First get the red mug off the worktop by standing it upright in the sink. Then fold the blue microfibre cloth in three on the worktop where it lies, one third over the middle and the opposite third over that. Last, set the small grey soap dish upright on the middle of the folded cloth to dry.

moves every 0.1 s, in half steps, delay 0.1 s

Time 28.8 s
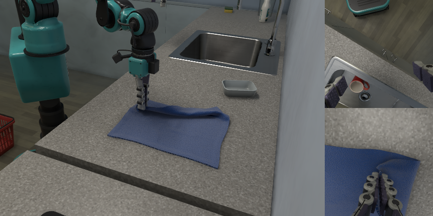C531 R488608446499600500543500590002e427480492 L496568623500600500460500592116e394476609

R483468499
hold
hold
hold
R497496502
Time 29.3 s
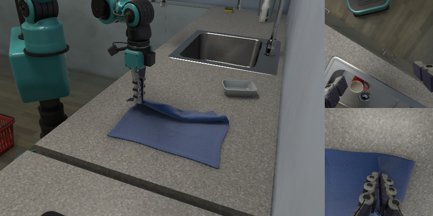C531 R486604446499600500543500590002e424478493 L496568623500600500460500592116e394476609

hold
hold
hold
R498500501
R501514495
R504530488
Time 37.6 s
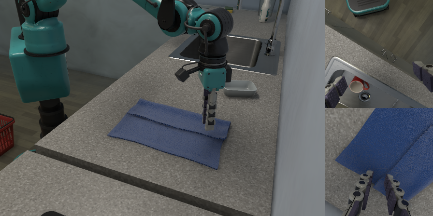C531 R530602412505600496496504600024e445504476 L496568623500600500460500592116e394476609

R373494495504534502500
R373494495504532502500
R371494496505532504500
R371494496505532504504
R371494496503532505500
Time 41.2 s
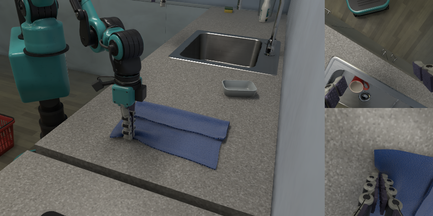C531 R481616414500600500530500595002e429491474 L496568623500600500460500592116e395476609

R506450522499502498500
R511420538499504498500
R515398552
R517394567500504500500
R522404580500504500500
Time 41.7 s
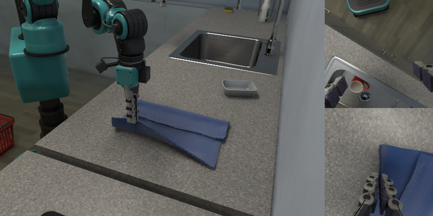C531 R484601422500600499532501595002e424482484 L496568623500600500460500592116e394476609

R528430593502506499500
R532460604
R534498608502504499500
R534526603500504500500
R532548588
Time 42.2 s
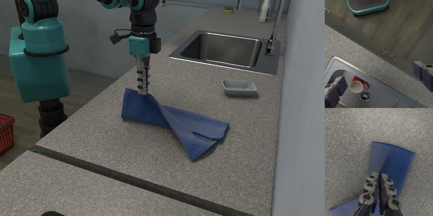C531 R492594443500600499535501594002e422476496 L496568623500600500460500592116e394476609

R532556572502504499500
R530560557
R527560549502504499500
R526558543
R523550538
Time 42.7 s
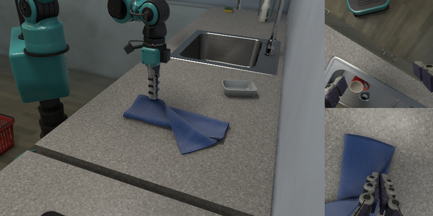C531 R498608456500600499538500593002e431480496 L496568623500600500460500592116e394476609

R514532527
R506514513
hold
hold
hold
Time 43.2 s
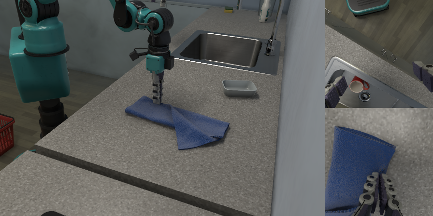C531 R500613459500600500538500593002e434483496 L496568623500600500460500592116e394476609

hold
R499496505500500500518
R501492509
R503466512
R506440506500502500516
R511432472500504500500
R521442434500508500503
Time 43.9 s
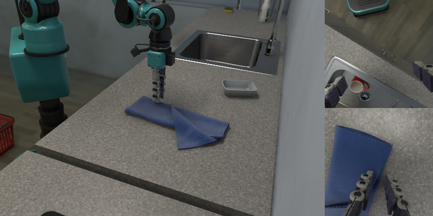C531 R502607460500600500538500592022e431480498 L496568623500600500460500592116e394476609

R528464399500510500500
R534482382500512500500
R532492375499512498500
R532494375499512498505
R531494376499512498500
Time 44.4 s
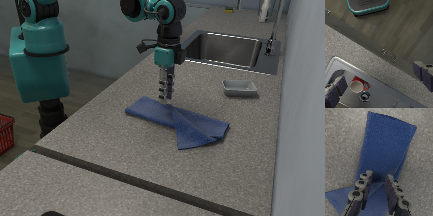C531 R509601438500600500545500589028e435487488 L496568623500600500460500592116e394476609

R531496376499512498500
R532496375497512499500
R531496376497512499504
R528496387497510499500
R524496404499510498500
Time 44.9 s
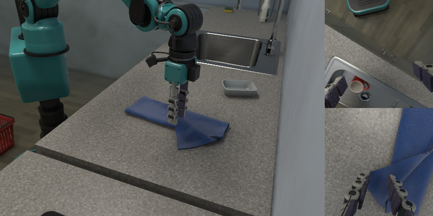C531 R516601411499600501553500585034e442502474 L496568623500600500460500592116e394476609

R514496438
hold
R500496493
hold
R498496501
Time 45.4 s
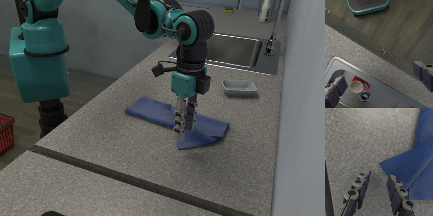C531 R519601401500600501556500583034e443508470 L496568623500600500460500592116e394476609

hold
R494510501500502500503
R488532507500508500500
R483552510500510500500
R483564510499512498500
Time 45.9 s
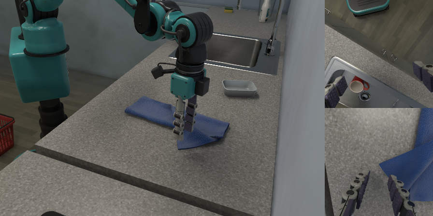C531 R518604401500600500558500582037e444508470 L496568623500600500460500592116e394476609

R486562508
R490552506500506500500
R495536503500502500497
R498518504
R501508506500500500485
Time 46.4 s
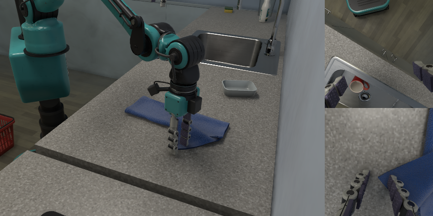C531 R516616403501600500562499579037e445511468 L496568623500600500460500592116e394476609

R504506507
R505508509499500503485
R507508512
R507506512498500501494
R507506512498500501495
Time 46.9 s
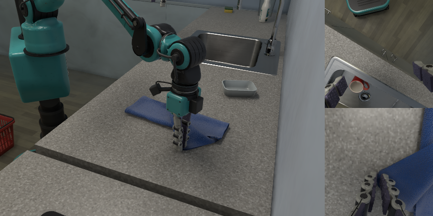C531 R518616405500600501562499579006e446512469 L496568623500600500460500592116e394476609

R506506510
hold
hold
hold
hold
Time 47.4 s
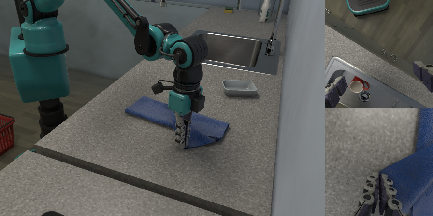C531 R519616406500600500562500578001e446511470 L496568623500600500460500592116e395476609

R516482507499504498500
R532458514501510497500
R549430524501516497500
R559410532500522496500
R570410542498524497500
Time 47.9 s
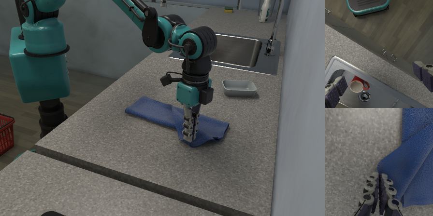C531 R526607409501600500568499573001e447510473 L496568623500600500460500592116e394476609

R579424550497524495500
R587450560497524495500
R590476567499524494500
R584508571500524496500
R575532570500524496500
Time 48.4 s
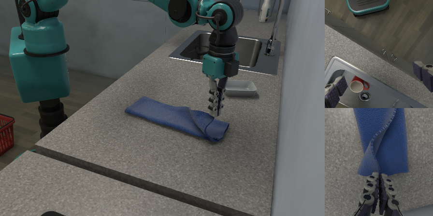C531 R545598422504600498580498559001e454512479 L496568623500600500460500592116e394476609

R560550562500522496500
R547558556500518496500
R537556546500516496500
R526550536498514497500
R514530524
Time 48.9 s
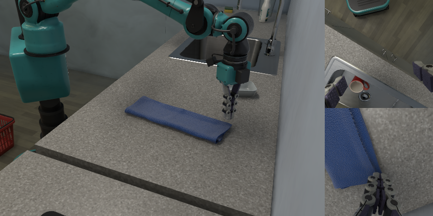C531 R556610433506600497588497547000e460520483 L496568623500600500460500592116e394476609

R504512511
hold
hold
R502462503
R509432511500498500513
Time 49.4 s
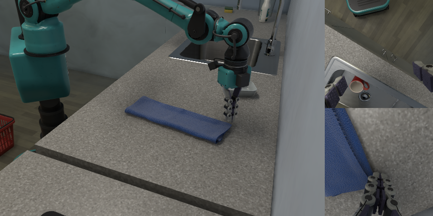C531 R557611434506600496589496546000e461521484 L496568623500600500460500592116e394476609

R517418532500486500500
R521428555498472501527
R524452572498460501500
R524476579498456501517
R522492580500454500500
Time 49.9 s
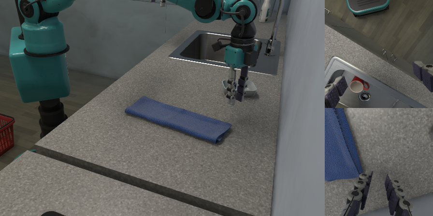C531 R562599446506600497578498563039e461516489 L496568623500600500460500592116e394476609

R521496581500454500518
R521496581500452500500
R521496581498452501518
R521496581498454501500
R521498581498454501517
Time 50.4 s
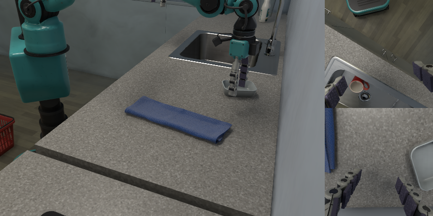C531 R567599463506600498551499586071e463514497 L496568623500600500460500592116e394476609

R521498581500454500500
R521498581500452500517
R521496581500452500500
R520496579498454501516
R519496575498458501500
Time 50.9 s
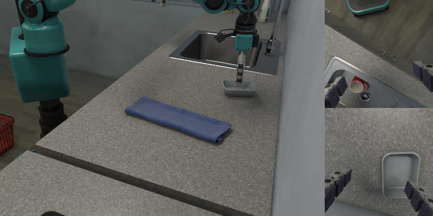C531 R572599480506600499518500598109e465515504 L496568623500600500460500592116e394476609

R516496565498462501500
R511496545500474500500
hold
hold
hold
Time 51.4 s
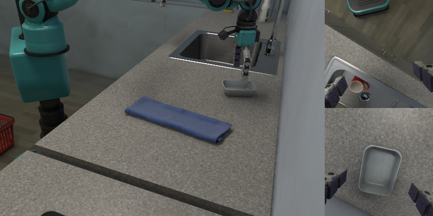C531 R574600489505600500500500600111e467516507 L496568623500600500460500592116e394476609

hold
hold
R498518501
R501540502
R503558501
R505562501
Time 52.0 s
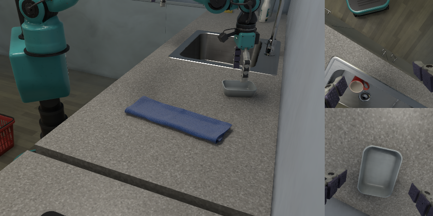C531 R575604489506600500500500600111e468519507 L496568623500600500460500592116e394476609

R503556501
R501544502
R498526501
hold
hold
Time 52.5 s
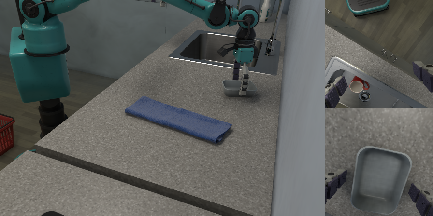C531 R576615489506600500500500600111e470525507 L496568623500600500460500592116e394476609

R496496500500500500468
hold
hold
hold
hold
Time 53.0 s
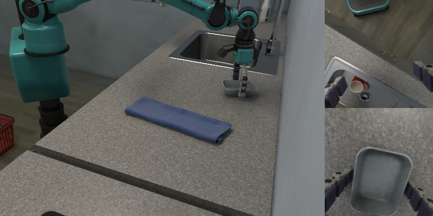C531 R576615489505600500500500600083e470524507 L496568623500600500460500592116e394476609

R498496501
R498494501
R495478499
R491462496
R487448494
R487448494
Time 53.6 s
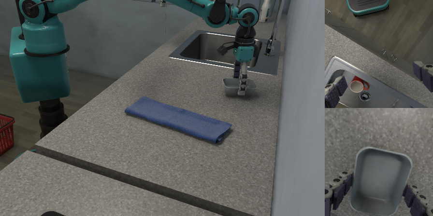C531 R575611488505600500500500600083e469521507 L496568623500600500460500592116e394476609

R491462496
hold
R498490501
hold
hold
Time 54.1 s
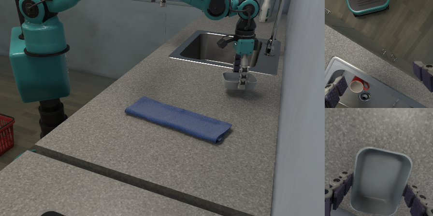C531 R574606488505600500500500600083e468519507 L496568623500600500460500592116e394476609

hold
hold
R477478486
R458460469500502500500
R433450447500506500500
R416454434500512500500
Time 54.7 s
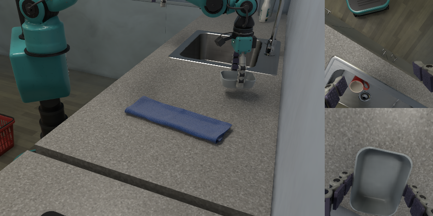C531 R569602483506600500501500600083e464511505 L496568623500600500460500592116e394476609

R404470422501520502500
R400484420501524502500
R398492419499528503500
R398494419498528501500
R397494417498528501500
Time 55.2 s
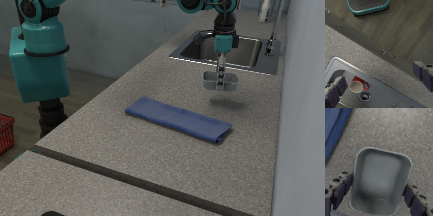C531 R548598466506600499519500598083e451496499 L496568623500600500460500592116e394476609

R397496417500528500500
R397496417501528502500
R398496419501528502500
R400502420499528503500
R405512424498526501500
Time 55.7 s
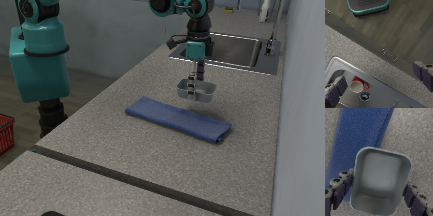C531 R527599448505600499539499592083e441488493 L496568623500600500460500592116e394476609

R426536442498520501500
R450558463498514501500
R474562480
R489550493
R496528500
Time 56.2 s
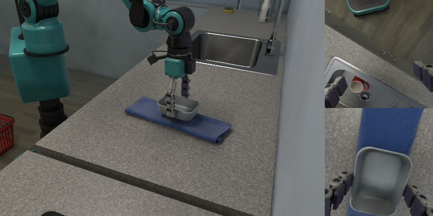C531 R516610439505600497548500588083e440491488 L496568623500600500460500592116e394476609

hold
hold
R498496501
hold
hold
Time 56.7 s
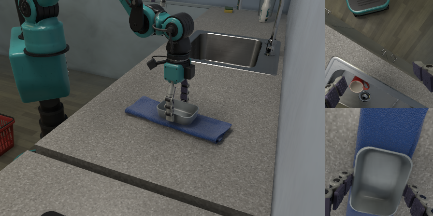C531 R516611439504600497548500588083e441492487 L496568623500600500460500592116e394476609

R498496501500500500525
hold
hold
hold
hold
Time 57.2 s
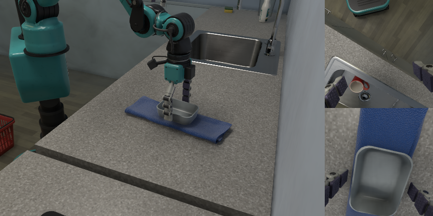C531 R516611439504600497548500588108e441492487 L496568623500600500460500592116e394476609

hold
R496482500
R496458500
R491428505
R483404510
R470394520
